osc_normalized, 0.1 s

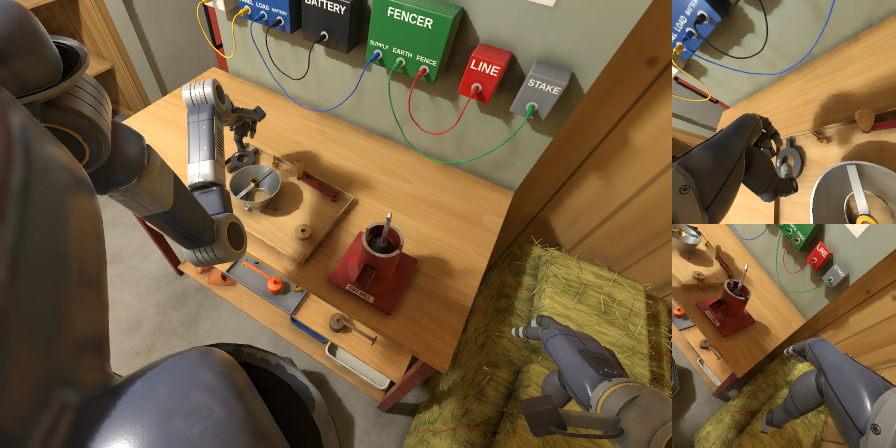R 411 -330 263, 0 0 -100, 77 64 0, 96, tips 15 -12 123, 21 106 124, 4 106 125, -13 107 122, -28 104 102. L 405 461 113, 0 -1 -100, -77 -63 1, 16, tips 17 -25 106, 17 -69 108, 6 -43 74, -10 -40 66, -21 -39 60. Base. Camera 128 -234 732, 39 44 -81, 79 -62 5

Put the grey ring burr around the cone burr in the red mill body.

[0.000, 0.000, 0.000, 0.000, 0.000, 0.000, -1.00, 0.000, 0.000, 0.000, 0.000, 0.000, 0.000, 0.000, 0.000, 0.000, 0.000, 0.000, 0.000, 0.000, 0.000, 0.000, -0.014, 0.100, -0.077, 0.006, 0.004, 0.006, 0.66, 0.000, 0.000, 0.000, 0.000, 0.000, 0.000, 0.000, 0.000, 0.000, 0.000, 0.000, 0.000, 0.000, 0.000, 0.000, 0.000, 0.000, 0.000]
